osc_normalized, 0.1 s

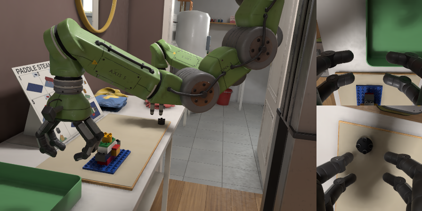R 403 -229 75, 0 1 -100, -20 98 1, 44, tips 19 -30 146, 18 30 146, -18 29 146, -18 -29 146. L 469 416 134, 0 0 -100, 100 -2 0, 42, tips 18 29 131, 18 -29 130, -18 -29 131, -18 29 130. Base. Camera 167 985 433, 18 -95 -26, -98 -20 6

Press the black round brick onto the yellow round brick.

[-0.005, -0.009, -0.014, 0.000, 0.000, 0.000, 0.31, 0.000, 0.000, 0.000, 0.000, 0.000, 0.000, 0.000, 0.000, 0.000, 0.000, 0.000, 0.000, 0.000, 0.000, 0.000, 0.000, 0.000, 0.000, 0.34, 0.000, 0.000, 0.000, 0.000, 0.000, 0.000, 0.000, 0.000, 0.000, 0.000, 0.000, 0.000, 0.000, 0.000, 0.000]
